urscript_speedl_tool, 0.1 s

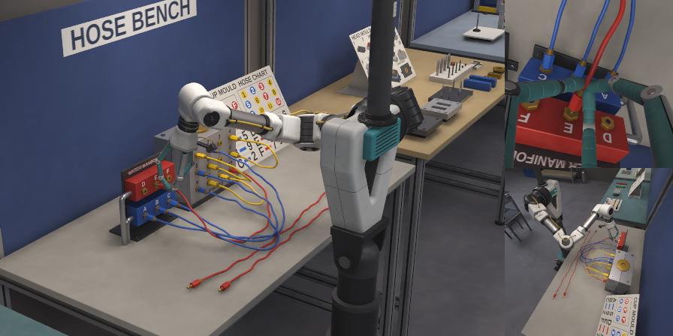R -233 1005 2138, -28 96 10, -66 -12 -75, 0, tips 0 -12 197, 2 1 198, -4 2 195. Base. Camera 1159, 0 40 92, 100 0 0

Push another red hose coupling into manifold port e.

speedl(in_tool([-0.047, 0.003, 0.011, 0.00, 0.00, 0.00]), a=5)
rq_move(189)
set_thumb([0.000, 0.012, -0.004])
set_index([0.000, 0.000, 0.000])
set_middle([0.015, -0.009, -0.005])
set_base([0.000, 0.000, 0.00])
